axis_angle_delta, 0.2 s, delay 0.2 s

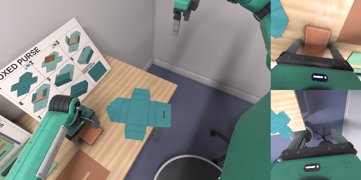R 444 -459 248, 0 0 -100, 0 -100 0, 110. L 607 63 17, 0 0 -100, 2 100 0, 104. Base. Camera 275 134 645, 34 -46 -82, -85 -52 -6

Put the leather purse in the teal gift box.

right position: 0.0 0.0 0.0
left position: 0.0 0.0 -0.4; rotation: -0.52 -0.62 -0.59 0.1
base: 0.0 0.0 0.0
